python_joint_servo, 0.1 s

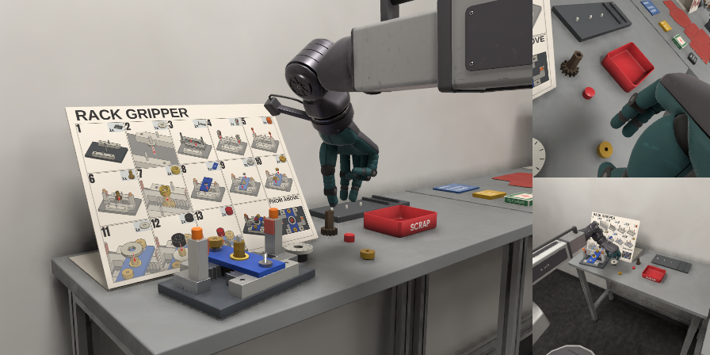R joints 6 86 103 -36 -79 81, 659 -165 116, 0 1 -100, 14 -99 -1, 37, tips 15 22 121, 24 73 123, 7 73 122, -8 31 78, -18 32 70. Torso joints 713. Camera 165 490 280, 71 -69 -16, -70 -72 -1
arm.servo_j([0.103, 1.508, 0.103, -0.628, -1.372, 1.411])
arm.gripper.move(0.037)
arm.move_thumb(0.015, 0.022, 0.121)
arm.move_index(0.024, 0.073, 0.123)
arm.move_middle(0.007, 0.073, 0.122)
arm.move_ring(-0.008, 0.031, 0.078)
arm.move_little(-0.018, 0.032, 0.070)
torso.move(0.713)

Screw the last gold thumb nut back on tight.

arm.servo_j([0.160, 1.447, 0.102, -0.643, -1.329, 1.449])
arm.move_index(0.024, 0.073, 0.122)
